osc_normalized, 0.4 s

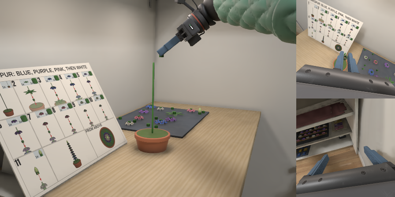R 454 -242 565, 84 0 -54, 0 -100 0, 110. L 865 390 1068, 71 30 -64, 39 -92 0, 13. Base. Camera 492 1173 1082, 46 -87 -18, -88 -47 1

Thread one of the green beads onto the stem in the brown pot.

[0.000, 0.000, 0.000, 0.000, 0.000, 0.000, -1.00, 0.127, 0.042, -0.062, 0.000, 0.000, 0.000, 0.82, 0.000, 0.000, 0.000]
